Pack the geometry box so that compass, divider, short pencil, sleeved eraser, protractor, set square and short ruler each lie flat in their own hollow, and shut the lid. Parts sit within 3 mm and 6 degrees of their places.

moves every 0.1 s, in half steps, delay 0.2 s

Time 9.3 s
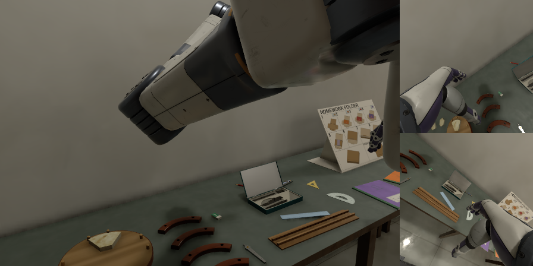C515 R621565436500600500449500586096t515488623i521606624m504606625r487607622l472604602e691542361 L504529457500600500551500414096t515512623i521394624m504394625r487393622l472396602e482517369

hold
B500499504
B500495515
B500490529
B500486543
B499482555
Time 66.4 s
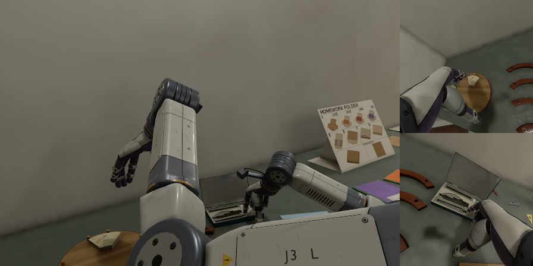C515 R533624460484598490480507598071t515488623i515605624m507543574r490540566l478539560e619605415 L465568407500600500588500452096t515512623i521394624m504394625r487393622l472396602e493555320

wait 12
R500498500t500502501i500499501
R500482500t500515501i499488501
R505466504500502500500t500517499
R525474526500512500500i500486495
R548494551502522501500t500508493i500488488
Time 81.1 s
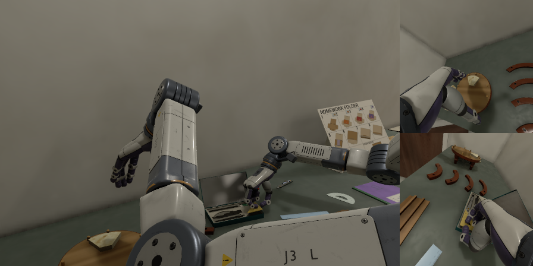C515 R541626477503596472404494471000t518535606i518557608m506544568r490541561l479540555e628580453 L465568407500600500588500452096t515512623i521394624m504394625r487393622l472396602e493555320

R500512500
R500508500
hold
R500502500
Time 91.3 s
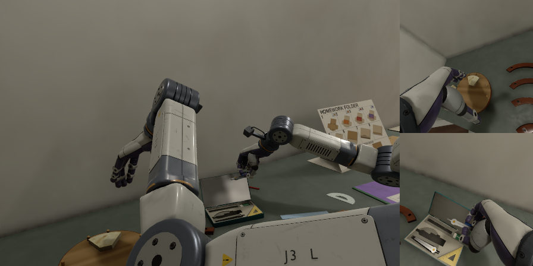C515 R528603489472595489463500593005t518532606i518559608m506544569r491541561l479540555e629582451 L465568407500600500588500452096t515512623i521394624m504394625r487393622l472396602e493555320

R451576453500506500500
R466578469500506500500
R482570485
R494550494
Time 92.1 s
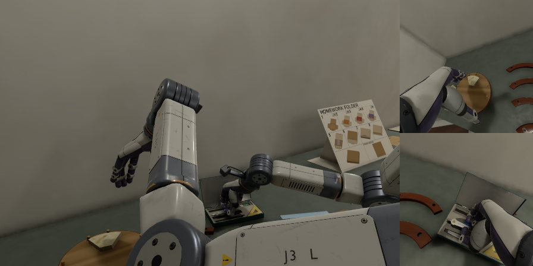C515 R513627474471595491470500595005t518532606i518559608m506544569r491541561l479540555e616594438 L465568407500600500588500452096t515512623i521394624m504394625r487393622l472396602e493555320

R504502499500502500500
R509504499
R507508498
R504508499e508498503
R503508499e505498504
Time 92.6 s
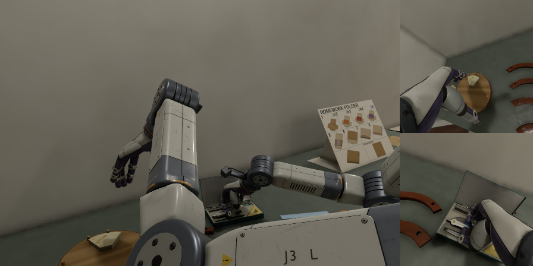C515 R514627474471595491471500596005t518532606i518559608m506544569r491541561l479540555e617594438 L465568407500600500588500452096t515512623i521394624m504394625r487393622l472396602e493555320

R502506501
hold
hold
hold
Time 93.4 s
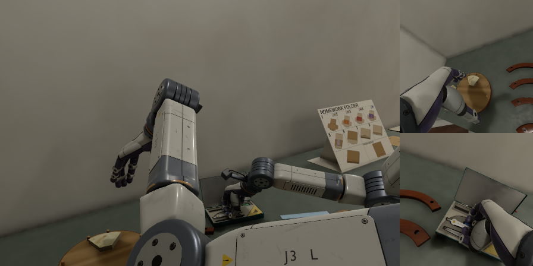C515 R515629474471595492472500596005t518532606i518559608m506544569r491541561l479540555e617594438 L465568407500600500588500452096t515512623i521394624m504394625r487393622l472396602e493555320

hold
hold
Ri500498500
Rt500501500i500499500
Rt500498500i500502500
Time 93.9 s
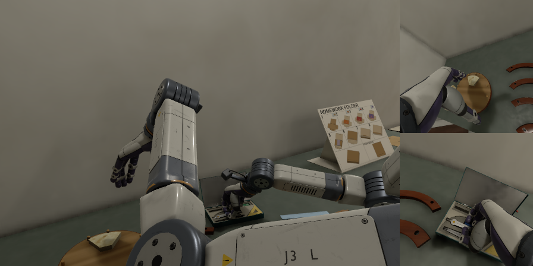C515 R514629474470595491471500596005t518532606i518559608m506544569r491541561l479540555e617594438 L465568407500600500588500452096t515512623i521394624m504394625r487393622l472396602e493555320

Rt500495500i500505500
Rt500495500
Rt500498500i499504500
hold
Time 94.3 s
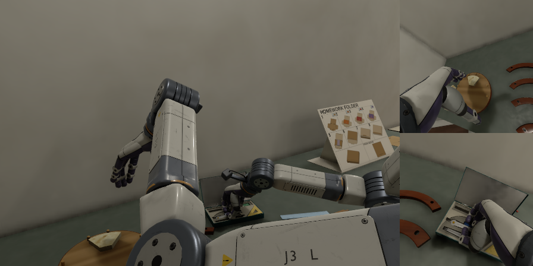C515 R514629474470595491471500596007t518530606i518560608m506544569r491541561l479540555e617594438 L465568407500600500588500452096t515512623i521394624m504394625r487393622l472396602e493555320

R500502500t500501500i499502500
R498498499
R498492499
R497482501i500502501
R499476502i500502500m500500501r500500501l500500501
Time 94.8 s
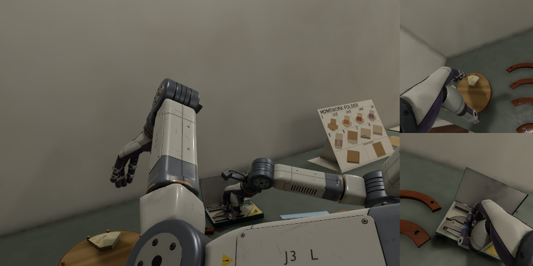C515 R514629474470595491471500596011t518528606i518564608m506544569r491541561l479540555e617594438 L465568407500600500588500452096t515512623i521394624m504394625r487393622l472396602e493555320

R499480502i500501500m500500503r500500502l500500502
R500490500m500500504
Rm500500504r500500502l500500502
Rt499500500r499500502
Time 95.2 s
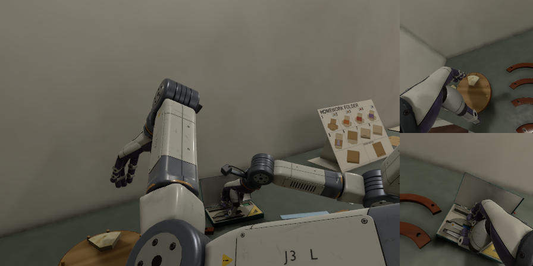C515 R514626474470595491471500596012t518528606i518566608m506544570r491541562l479540556e617593439 L465568407500600500588500452096t515512623i521394624m504394625r487393622l472396602e493555320

hold
R502494501t500503500i500498500r500500502l500499502
R504466506500502500500t500504498i500496498r500500501l500499501
R506436513500506500500t500503500i500496500r500500501
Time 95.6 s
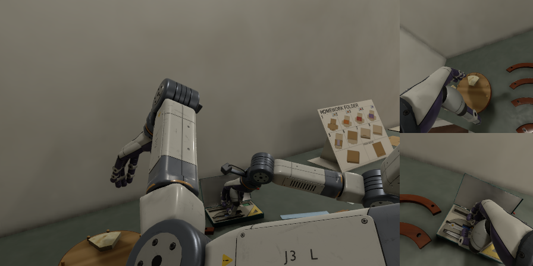C515 R514625474470595491471500596012t517528606i517566608m506544574r490541564l478540558e617593439 L465568407500600500588500452096t515512623i521394624m504394625r487393622l472396602e493555320

R512420525498512499500t500504498i501495498m500500499r500500499l501500499
R520422539496516499500t500501501i500499501m500500501r500500501l501500500
R526426558496524499500t501503499i501496498m500500499r500500499l501500499e487472531
R531434574496532499500t500498501i500501501m500500501r500500501l500500501
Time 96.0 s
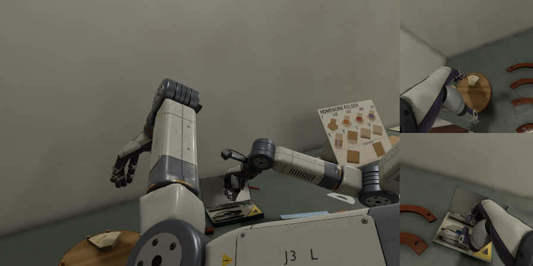C515 R516613478470595492477500597005t518533605i518561607m506543573r490540565l479539559e616591441 L465568407500600500588500452096t515512623i521394624m504394625r487393622l472396602e493555320

R535446588496538499500t500499501
R538460592496538499500
R541480595496538499500
R542496599496540501500
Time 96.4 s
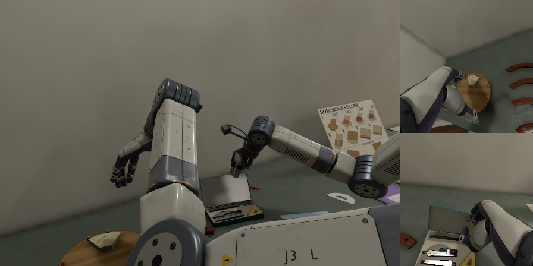C515 R523600493469595497499503600005t518532606i518561608m506543574r490540566l479539560e613586447 L465568407500600500588500452096t515512623i521394624m504394625r487393622l472396602e493555320

R540514599496540501500e486480516
R538526596496540501500e482480515
R540546590496538501500e486486510
R542562580497534501500
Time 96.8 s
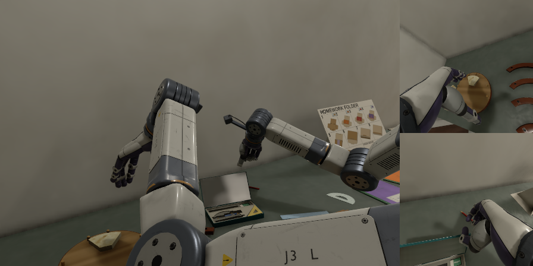C515 R531600513468595502526507596005t518532607i518562608m506543574r490540566l479539560e609582451 L465568407500600500588500452096t515512623i521394624m504394625r487393622l472396602e493555320

R533576562499528502500
R524584547500520500500
R512580525500512500500
R505568510
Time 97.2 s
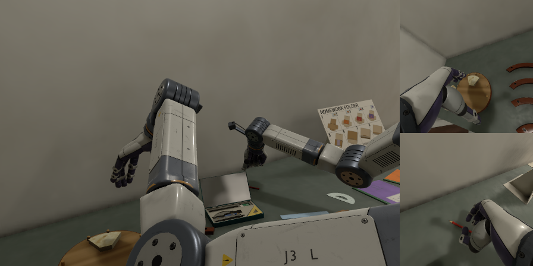C515 R538613528468595506547510588005t518532607i518562608m506543574r490540566l479539560e607580452 L465568407500600500588500452096t515512623i521394624m504394625r487393622l472396602e493555320

R499542502
R500518500
hold
hold
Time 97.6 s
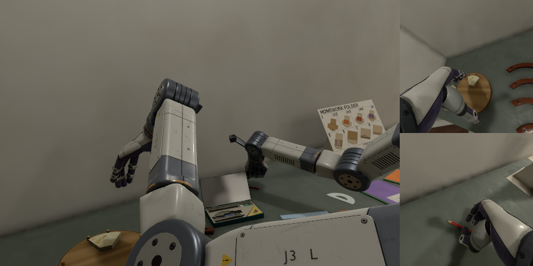C515 R539625531469595507550510586005t518532607i518562608m506543574r490540566l479539560e604582450 L465568407500600500588500452096t515512623i521394624m504394625r487393622l472396602e493555320

hold
R501514498
R501530496
R499536496
R499532497
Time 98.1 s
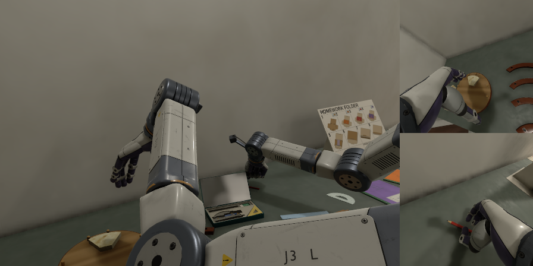C515 R540625531469595507550510586005t518532607i518562608m506543574r490540566l479539560e605582450 L465568407500600500588500452096t515512623i521394624m504394625r487393622l472396602e493555320

R499522497
R501514498
R502506501
hold
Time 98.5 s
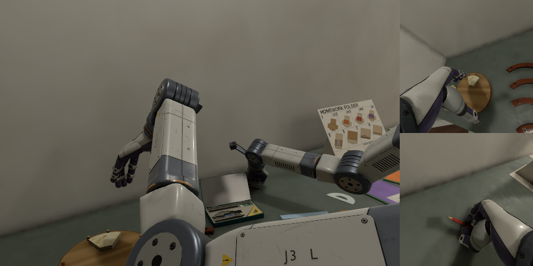C515 R540632530469595507550510586005t518532607i518562608m506543574r490540566l479539560e604583448 L465568407500600500588500452096t515512623i521394624m504394625r487393622l472396602e493555320

hold
Rt500505500i500495501
hold
Ri500495500
Ri501495500
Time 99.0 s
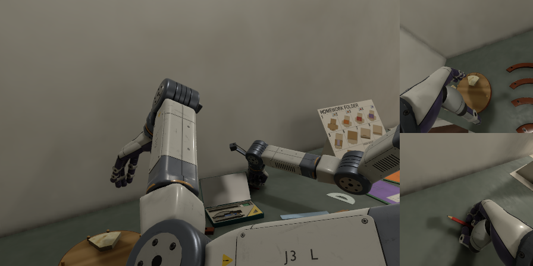C515 R540633530469595507550510586004t518533607i518561608m506543574r490540566l479539560e604583448 L465568407500600500588500452096t515512623i521394624m504394625r487393622l472396602e493555320

Ri501495500
Rt500497500i501497500
Rt500500498i500499498m500500499r500500499l500500499
R498502499m500500497r500500497l500500497
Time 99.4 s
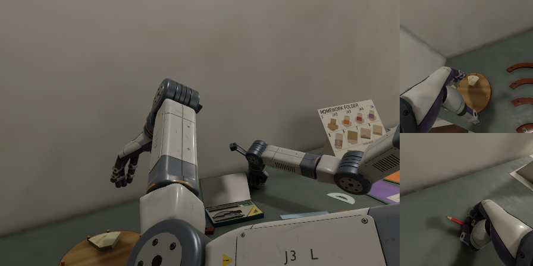C515 R540633530469595507550510586000t518537607i519554608m506543574r490540566l479539560e604583448 L465568407500600500588500452096t515512623i521394624m504394625r487393622l472396602e493555320

R498502499t500503499i500498499
R497502501m500500497r500500497
R497504501m500500497r500501498l501501498
Rr500501498
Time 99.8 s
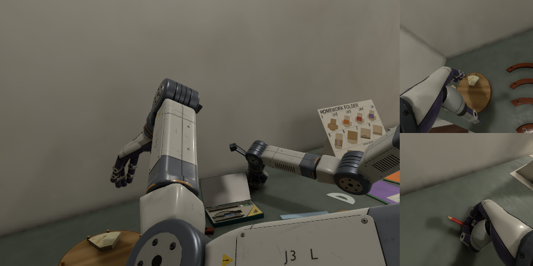C515 R540633530469595507550510586000t518536606i519554607m507544572r490540564l478539557e604583448 L465568407500600500588500452096t515512623i521394624m504394625r487393622l472396602e493555320

Rm500500498
Rl500500499
hold
hold
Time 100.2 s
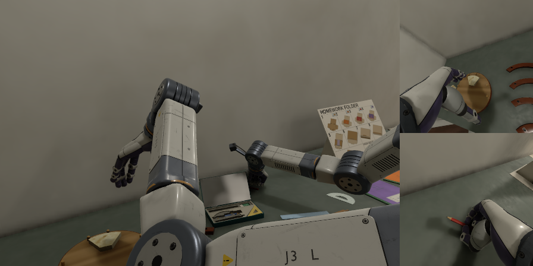C515 R539633530469595508550509586000t518536606i519553608m507544569r490541561l479540556e603583448 L465568407500600500588500452096t515512623i521394624m504394625r487393622l472396602e493555320

R500496500
R501484498
R499452497500498500500
R496422492500496500500
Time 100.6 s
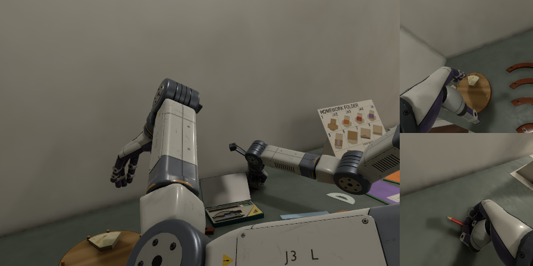C515 R539632530469595507550510586000t518536606i519553608m507544568r490541561l479540555e603583448 L465568407500600500588500452096t515512623i521394624m504394625r487393622l472396602e493555320

R491400484503492499500
R486398472505488498500
R480398459510480495500
R474402448513472494500e519492511
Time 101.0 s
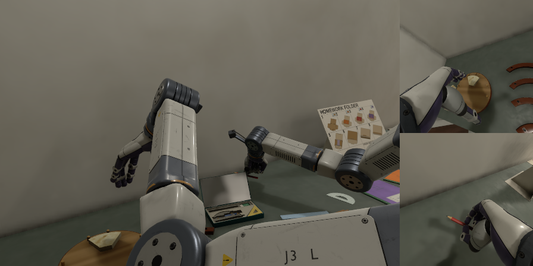C515 R538616528469595508546508588000t518536606i519553608m507544568r490541561l479540555e605582450 L465568407500600500588500452096t515512623i521394624m504394625r487393622l472396602e493555320

R465418441515468495500e518494508
R460434437517466495500
R460460433517464495500
R462478432518462496500
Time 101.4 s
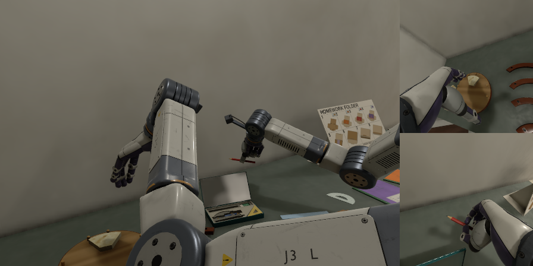C515 R533598518471595511529498596000t518536606i519553608m507544568r490541561l479540555e609581452 L465568407500600500588500452096t515512623i521394624m504394625r487393622l472396602e493555320

R463496430518464498500
R462508425519464500500
R461526425518464502500e531520483
R461544429518464502500
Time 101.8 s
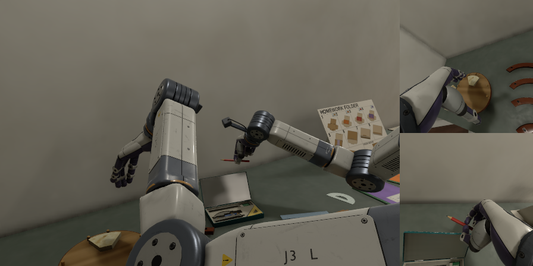C515 R525594504470594516504485599000t518536606i519553608m507544568r490541561l479540555e612583450 L465568407500600500588500452096t515512623i521394624m504394625r487393622l472396602e493555320

R463566436516466503500
R465582441514470503500
R472592458511478504500
R480594472508484503500e516522474
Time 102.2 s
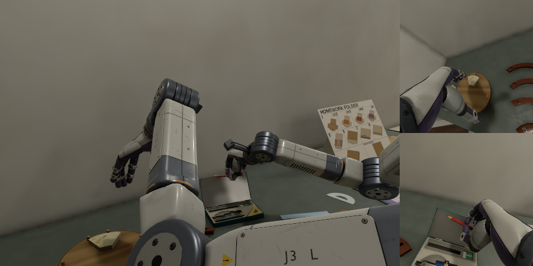C515 R517604490464591519481473594000t518536606i519553608m507544568r490541561l479540555e618588446 L465568407500600500588500452096t515512623i521394624m504394625r487393622l472396602e493555320

R492584487504490501500e511516481
R500568494e508512484
R501542498
hold
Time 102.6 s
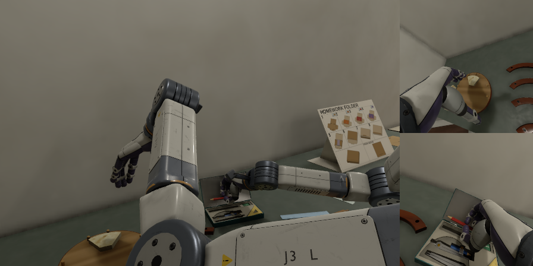C515 R513622485462590520472468590000t518536606i519553608m507544568r490541561l479540555e621592440 L465568407500600500588500452096t515512623i521394624m504394625r487393622l472396602e493555320

hold
hold
R502500501
hold
R500504500502500501500
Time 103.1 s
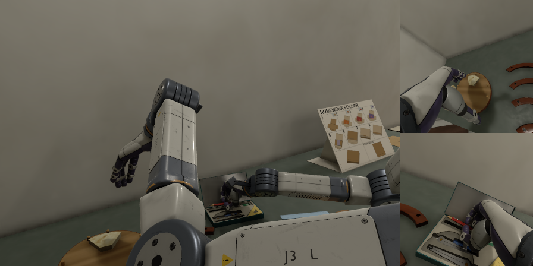C515 R513625485461590520472468590000t518536606i519553608m507544568r490541561l479540555e622593439 L465568407500600500588500452096t515512623i521394624m504394625r487393622l472396602e493555320

R500506500
R500510500
R499510502500498500500
R499508502
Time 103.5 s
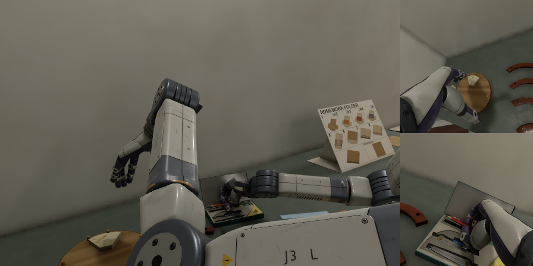C515 R513626485461590521472467590000t518536606i519553608m507544568r490541561l479540555e622594438 L465568407500600500588500452096t515512623i521394624m504394625r487393622l472396602e493555320

hold
R500502500i501497498
hold
hold
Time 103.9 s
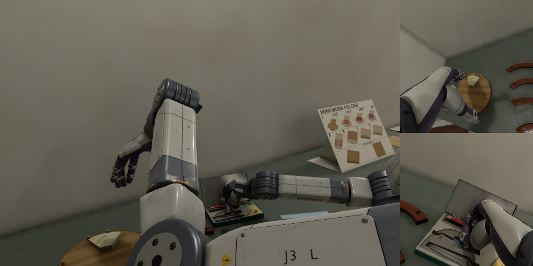C515 R513627485461590520471467590000t518536606i519553608m507544568r490541561l479540555e622594438 L465568407500600500588500452096t515512623i521394624m504394625r487393622l472396602e493555320

hold
hold
R498502499
hold
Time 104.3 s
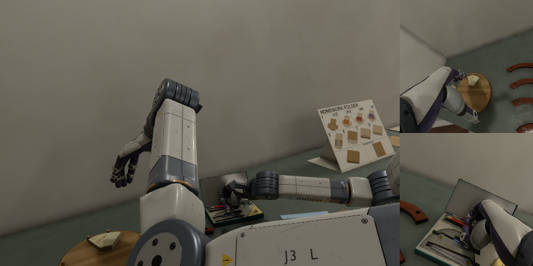C515 R513627485461590520471467590000t518536606i520553608m507544568r490541561l479540555e622594438 L465568407500600500588500452096t515512623i521394624m504394625r487393622l472396602e493555320

hold
hold
Rt500501499i500499499
Rt501500500i500500501
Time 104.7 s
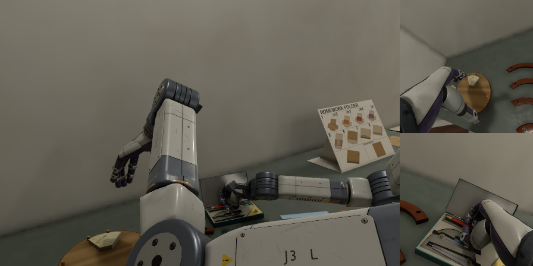C515 R513628485461590520471467590000t518536606i520553608m507544568r490541561l479540555e622594438 L465568407500600500588500452096t515512623i521394624m504394625r487393622l472396602e493555320

Rt500498500i500502500
Rt500496500i500504500
hold
Rt500499500i500505500m500500502r500500501l500500501
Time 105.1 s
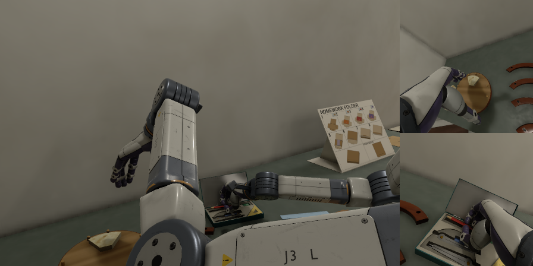C515 R513628485461590520471467590000t518535606i520554608m507544568r490541561l479540555e622594438 L465568407500600500588500452096t515512623i521394624m504394625r487393622l472396602e493555320

Ri499505500
Rm500500501
R500498500i499503500
R499492502
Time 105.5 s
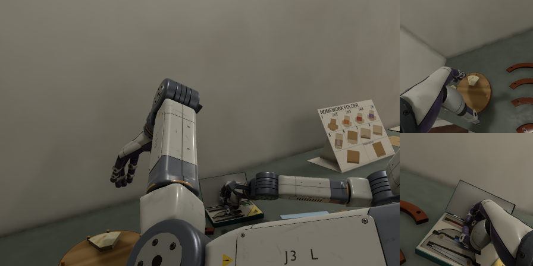C515 R513628485461590520471467590003t518534606i519559607m507544570r490541562l478540556e622594438 L465568407500600500588500452096t515512623i521394624m504394625r487393622l472396602e493555320

R499484502
R499476502500502500500t500501500i500499500m500500502r500500502l500500501
R500480500m500500503l500500502
R500488500m500500503r500499503
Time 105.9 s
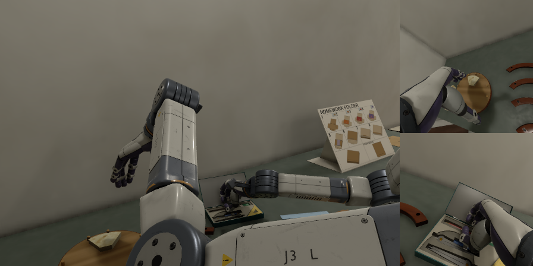C515 R513625485461590520471467590004t518534606i519561608m507544570r490541562l478540556e622593439 L465568407500600500588500452096t515512623i521394624m504394625r487393622l472396602e493555320

Rm500500502r500500502
R500500500m500500502r500500502l500500501
Rr500500501
R503500497499500497500
R522492485494500494500l501499501
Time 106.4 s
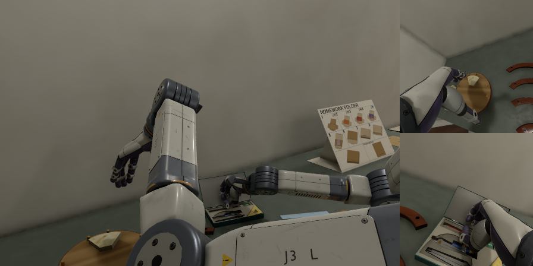C515 R513623485461590521472467590002t518535606i519560608m507543573r490541565l478540558e621593439 L465568407500600500588500452096t515512623i521394624m504394625r487393622l472396602e493555320

R546484472486500491500
R564484463481502487500e547484516
R571488459478502484500e549482517
R572492457477502481500e548480515
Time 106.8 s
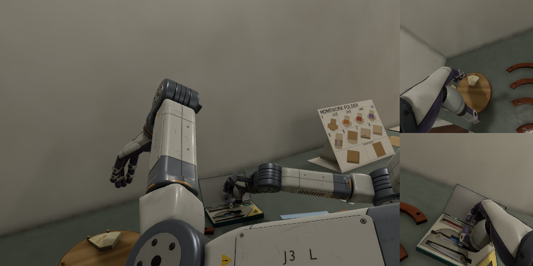C515 R518622482464592517471472591002t518535606i519560608m507543574r490541566l479539559e625592440 L465568407500600500588500452096t515512623i521394624m504394625r487393622l472396602e493555320

R573492456475502481500
R570492459477500481500
R566498462478500484500
R554506468481500487500
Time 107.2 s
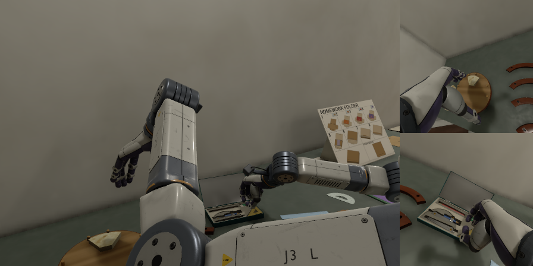C515 R532620473475597503470489595002t518535606i519560608m507543574r490541566l479539559e634589443 L465568407500600500588500452096t515512623i521394624m504394625r487393622l472396602e493555320

R543514475485500488500
R524512485
hold
R500500500498500499500
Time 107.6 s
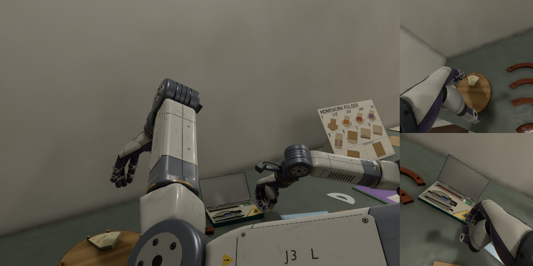C515 R544621466484598491470504595002t518535606i519560608m507543574r490541566l479539559e642586443 L465568407500600500588500452096t515512623i521394624m504394625r487393622l472396602e493555320

hold
hold
hold
Rt499487500i498512500
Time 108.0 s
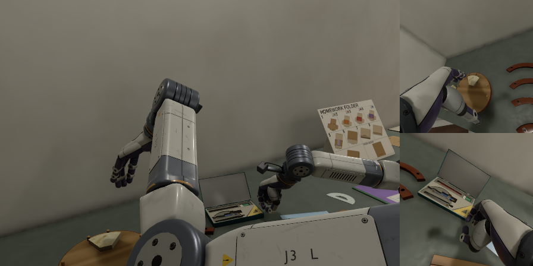C515 R545622465486598489470507595002t518535606i519560608m507543574r490541566l479539559e642586443 L465568407500600500588500452096t515512623i521394624m504394625r487393622l472396602e493555320

Rt497479506i496523508
Rt498478513i497530517
Rt499473517i499531515
Rt501473511
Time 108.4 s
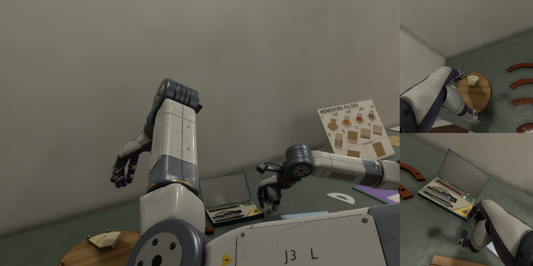C515 R545622465486598489470507595025t516520610i516577613m507543574r490541566l479539559e642586443 L465568407500600500588500452096t515512623i521394624m504394625r487393622l472396602e493555320

Ri501511500
Rt499491499i500504499
Rt499496499
hold
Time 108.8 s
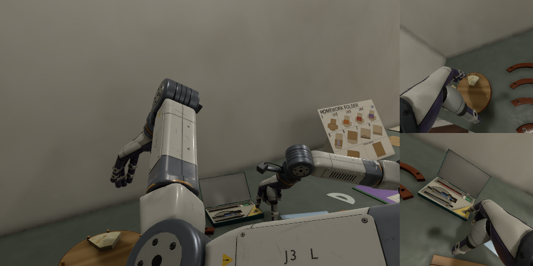C515 R545622465486598489470507595068t517491624i516603625m507543574r490541566l479539559e642586443 L465568407500600500588500452096t515512623i521394624m504394625r487393622l472396602e493555320

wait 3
R500502500
R501508504
R501512504
R501512504
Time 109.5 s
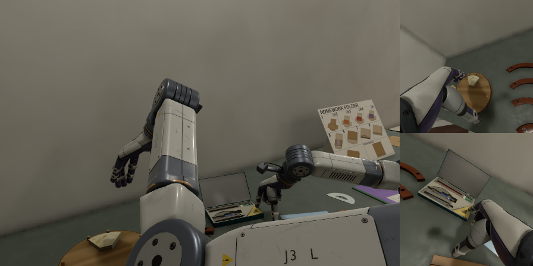C515 R545622465486598489470507595072t515488623i515605624m507543574r490541566l479539559e642586443 L465568407500600500588500452096t515512623i521394624m504394625r487393622l472396602e493555320

R501510503
hold
hold
hold
